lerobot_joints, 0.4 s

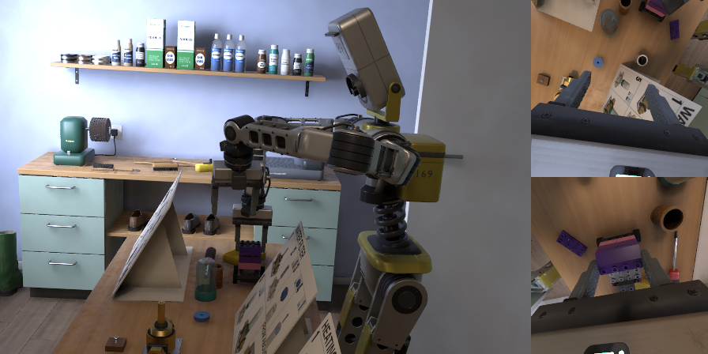R joints 88 14 -108 100 -95 73 -2, 383 -6 113, 1 0 -100, 100 -3 1, 62. L joints 114 56 -107 104 -68 79 -37, 438 217 292, 3 -24 -97, -99 -14 0, 84. Torso joints 470. Base. Camera 461 1596 706, -7 -97 -23, -100 6 6
{"right_j1.pos": 88.3, "right_j2.pos": 14.4, "right_j3.pos": -107.5, "right_j4.pos": 99.5, "right_j5.pos": -95.1, "right_j6.pos": 72.6, "right_j7.pos": -2.4, "right_grip.pos": 57, "left_j1.pos": 114.0, "left_j2.pos": 56.3, "left_j3.pos": -107.4, "left_j4.pos": 104.2, "left_j5.pos": -68.1, "left_j6.pos": 78.5, "left_j7.pos": -37.2, "left_grip.pos": 76, "t1.pos": 469.6, "forward.pos": 0.0, "left.pos": 0.0, "turn_left.pos": 0.0}

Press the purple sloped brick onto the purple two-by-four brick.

{"right_j1.pos": 87.7, "right_j2.pos": 14.6, "right_j3.pos": -107.4, "right_j4.pos": 99.5, "right_j5.pos": -95.8, "right_j6.pos": 72.6, "right_j7.pos": -2.2, "right_grip.pos": 48, "left_j1.pos": 113.0, "left_j2.pos": 56.5, "left_j3.pos": -106.8, "left_j4.pos": 104.1, "left_j5.pos": -68.6, "left_j6.pos": 78.4, "left_j7.pos": -37.3, "left_grip.pos": 76, "t1.pos": 473.1, "forward.pos": 0.0, "left.pos": 0.0, "turn_left.pos": 0.0}
